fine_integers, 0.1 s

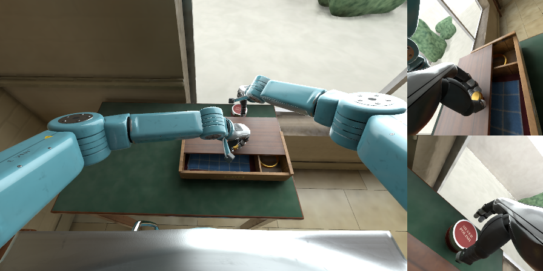R 643 -166 885, 3 0 -100, 100 -2 3, 83, tips 15 -2 124, 21 96 125, 4 96 125. L 419 -114 914, 0 0 -100, -56 83 0, 18, tips 15 -30 124, 21 -62 126, 3 -64 125. Base. Head 0 57. Camera 107 0 1459, 55 0 -83, 0 -100 0
64281,-16644,88465,22270,21872,304,8338,1512,-230,12408,2096,9626,12521,421,9590,12505,41866,-11418,91415,9242,-30008,-6,1750,1487,-3029,12394,2090,-6198,12564,331,-6361,12504,0,0,0,-7,9866

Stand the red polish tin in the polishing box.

64245,-16236,87696,22274,21867,306,8277,1520,-219,12412,2159,9615,12490,400,9595,12481,41962,-11325,91503,9254,-30020,20,290,1521,-4627,11895,2004,-4745,12025,435,-5791,12318,1,1,0,-9,9866
